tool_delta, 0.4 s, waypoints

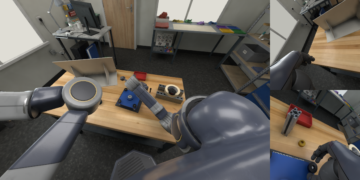R 39 571 456, -1 100 0, 59 0 81, 33, tips 15 23 124, 24 70 125, 6 70 125, -10 40 66, -21 39 60. L -454 317 163, 0 100 0, 50 0 -86, 96, tips 15 12 123, 21 -106 124, 4 -106 125, -13 -107 122, -28 -104 102. Base. Head -30 50. Camera 1437, 0 76 65, 100 0 0

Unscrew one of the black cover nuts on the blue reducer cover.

R500500499499499556499t501500500i500500500m500499500r500500500l501500500 L500501500 B500500500
